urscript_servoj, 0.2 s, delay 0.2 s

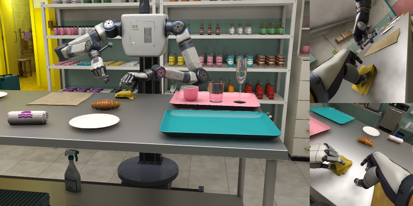R joints 39 57 -51 127 49 -61 60, 470 -135 997, -7 37 -93, 99 17 0, 32, tips 15 14 124, 15 79 125, 6 43 75, -10 40 66, -22 39 60. L joints 8 26 -41 118 32 -29 -9, 461 -35 947, 42 -48 -77, -45 63 -64, 26, tips 15 -19 124, 15 -75 125, 6 -44 74, -10 -40 66, -22 -39 60. Torso joints 771. Base. Camera 2134 417 1288, -96 -16 -24, -17 99 -1
servoj([0.6889, 0.9944, -0.8965, 2.2239, 0.8491, -1.0688, 1.0502]) # right
rq_move(171) # right
set_thumb([0.015, 0.014, 0.124]) # right
set_index([0.015, 0.079, 0.125]) # right
set_middle([0.006, 0.043, 0.075]) # right
set_ring([-0.010, 0.040, 0.066]) # right
set_little([-0.022, 0.039, 0.060]) # right
servoj([0.1407, 0.4509, -0.7075, 2.0554, 0.5533, -0.5019, -0.1515]) # left
rq_move(187) # left
set_thumb([0.015, -0.019, 0.124]) # left
set_index([0.015, -0.075, 0.125]) # left
set_middle([0.006, -0.044, 0.074]) # left
set_ring([-0.010, -0.040, 0.066]) # left
set_little([-0.022, -0.039, 0.060]) # left
set_torso([0.771])
set_base([0.000, 0.000, 0.0000])

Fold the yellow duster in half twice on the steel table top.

servoj([0.6885, 0.9951, -0.8961, 2.2249, 0.8493, -1.0685, 1.0507]) # right
rq_move(170) # right
set_index([0.015, 0.080, 0.125]) # right
set_ring([-0.010, 0.040, 0.067]) # right
set_little([-0.021, 0.039, 0.060]) # right
servoj([0.2963, 0.4262, -0.7868, 2.0744, 0.5142, -0.8317, -0.1555]) # left
rq_move(216) # left
set_thumb([0.016, -0.028, 0.123]) # left
set_index([0.016, -0.064, 0.124]) # left
set_middle([0.006, -0.044, 0.073]) # left
set_ring([-0.010, -0.040, 0.065]) # left
set_little([-0.021, -0.039, 0.059]) # left
set_base([0.000, 0.000, 0.0001])
